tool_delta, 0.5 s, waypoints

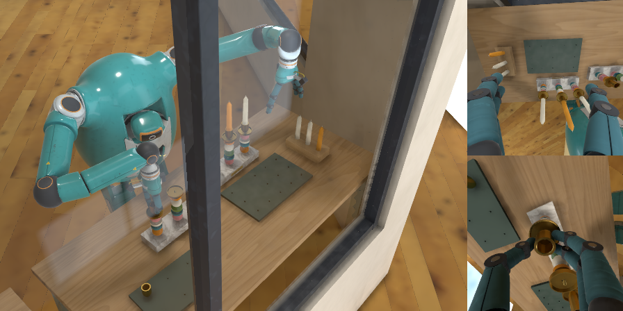R -251 1258 1153, 0 100 0, -46 0 89, 21, tips 0 -21 145, 12 18 147, -12 15 146. L 184 1038 1447, 0 100 0, -74 0 -67, 126, tips 0 75 145, 12 -74 147, -12 -74 147. Base. Camera 1432, 1 67 75, 100 -1 0

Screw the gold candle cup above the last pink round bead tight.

R501500501500500594485t500511496i500490497m500494498 L500500500 B500500500
